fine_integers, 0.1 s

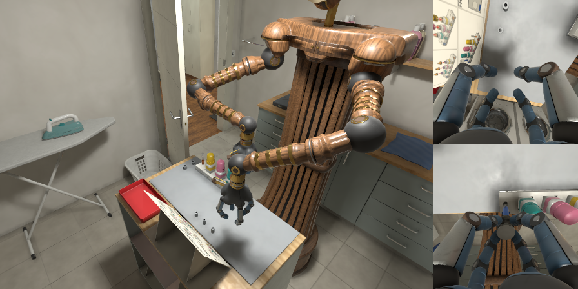R 457 -67 206, 0 -1 -100, -72 -69 1, 29, tips 0 -24 179, 24 0 179, 0 25 179, -25 0 179. L 687 97 193, 0 0 -100, -49 -87 0, 54, tips 0 37 178, 37 0 179, 0 -37 179, -37 0 179. Base. Camera 1236 554 1058, -56 -60 -57, -74 67 2
45731,-6740,20552,28818,-12249,-13,2916,0,-2404,17890,2447,41,17904,-26,2472,17934,-2463,22,17874,68747,9675,19256,-30370,7954,52,5387,0,3651,17837,3694,36,17906,-7,-3696,17902,-3733,-7,17876,0,0,0

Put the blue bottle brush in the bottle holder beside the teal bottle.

45901,-6724,18179,28899,-12288,35,1427,0,-1333,17389,962,-45,17122,14,823,17167,-1007,30,17127,68755,9714,19240,-30366,7951,63,5418,0,3638,17836,3680,36,17910,-7,-3728,17914,-3746,0,17871,1,-3,4
